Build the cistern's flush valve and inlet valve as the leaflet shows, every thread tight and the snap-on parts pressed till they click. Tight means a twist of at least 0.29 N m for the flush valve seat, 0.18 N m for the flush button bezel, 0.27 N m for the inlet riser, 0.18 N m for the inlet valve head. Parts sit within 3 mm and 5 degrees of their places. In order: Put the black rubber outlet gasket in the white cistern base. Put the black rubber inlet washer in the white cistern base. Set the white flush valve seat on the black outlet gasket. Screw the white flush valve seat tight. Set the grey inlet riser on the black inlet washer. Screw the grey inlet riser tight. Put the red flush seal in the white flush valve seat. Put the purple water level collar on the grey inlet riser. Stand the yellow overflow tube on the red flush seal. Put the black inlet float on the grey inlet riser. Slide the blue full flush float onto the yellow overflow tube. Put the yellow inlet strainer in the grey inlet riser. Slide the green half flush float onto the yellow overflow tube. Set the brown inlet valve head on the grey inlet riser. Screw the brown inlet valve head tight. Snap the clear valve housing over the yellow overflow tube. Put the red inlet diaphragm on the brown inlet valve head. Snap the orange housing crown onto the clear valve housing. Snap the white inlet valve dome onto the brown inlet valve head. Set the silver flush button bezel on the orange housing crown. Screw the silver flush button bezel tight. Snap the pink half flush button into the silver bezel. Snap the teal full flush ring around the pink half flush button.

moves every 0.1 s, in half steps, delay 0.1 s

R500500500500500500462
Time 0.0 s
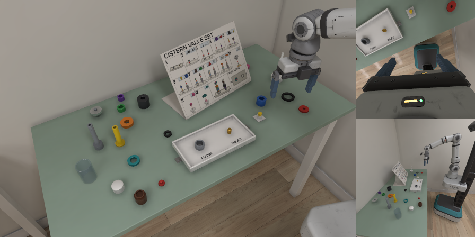C546 R586647410500600502599500516110e632561335

R505500510
R512498527
R524512551
R533536573
R539556588
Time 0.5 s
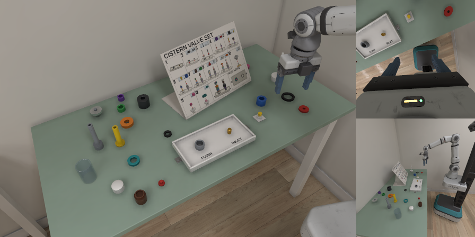C546 R590648417500600501599500516082e631561338

R541562590
R539562588
R541564584
R540564586
R542562587
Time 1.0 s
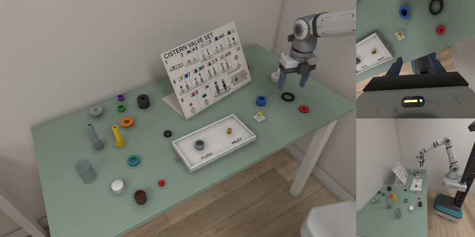C546 R600664440500600501599500516072e627568358

R542562587
R542562587
R540564586
R539568584
R536572578502502501500
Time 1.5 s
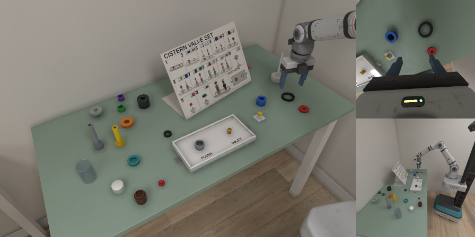C546 R610680462500600501599500516072e627580379

R533578573
R526574557
R516560536
R505536516
hold
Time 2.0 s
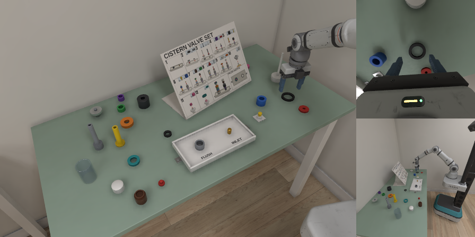C546 R617698476500600501599500515072e629595395

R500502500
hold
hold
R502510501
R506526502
